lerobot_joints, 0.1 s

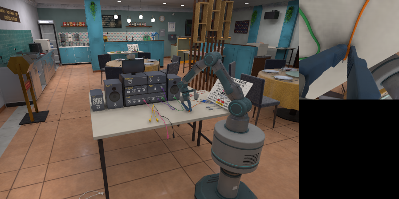R joints -29 34 106 -4 62 -113, 421 202 813, -30 -23 -92, -52 -77 37, 7. Torso joints 65. Base. Camera -1006 892 1511, 91 -20 -36, -21 -98 -1
{"j1.pos": -29.1, "j2.pos": 33.9, "j3.pos": 106.1, "j4.pos": -3.6, "j5.pos": 62.1, "j6.pos": -112.9, "grip.pos": 8, "t1.pos": 64.9, "forward.pos": 0.0, "left.pos": 0.0, "turn_left.pos": 0.0}

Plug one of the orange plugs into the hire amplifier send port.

{"j1.pos": -30.8, "j2.pos": 33.1, "j3.pos": 107.7, "j4.pos": -2.5, "j5.pos": 61.4, "j6.pos": -110.9, "grip.pos": 8, "t1.pos": 64.8, "forward.pos": 0.0, "left.pos": 0.0, "turn_left.pos": 0.0}
